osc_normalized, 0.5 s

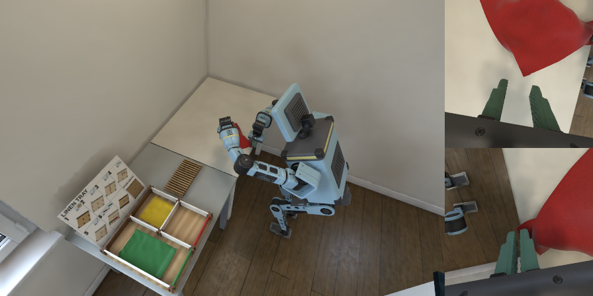R 448 -52 817, 4 0 -100, 100 4 4, 6. L 621 87 939, 4 -26 -97, -100 0 -4, 33. Base. Camera 183 1139 2191, 26 -59 -77, -89 -45 4

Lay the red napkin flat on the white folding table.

[-0.082, 0.003, 0.113, 0.009, -0.414, 0.000, 0.46, 0.000, 0.000, 0.000, 0.000, 0.000, 0.000, 0.41, 0.000, 0.000, 0.000]
